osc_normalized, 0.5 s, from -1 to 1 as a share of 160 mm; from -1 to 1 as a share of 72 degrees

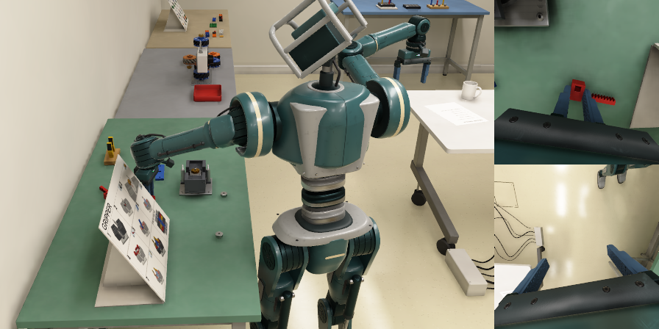R 390 -546 396, 0 0 -100, 0 100 0, 110. L 479 445 29, 0 -1 -100, -87 49 0, 23. Base. Camera -1226 674 1046, 83 -30 -46, -33 -94 1

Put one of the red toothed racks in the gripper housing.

[0.000, 0.000, 0.000, 0.000, 0.000, 0.000, -1.00, 0.179, -0.312, 0.465, 0.004, 0.003, 0.059, 0.82, 0.000, 0.000, 0.000]
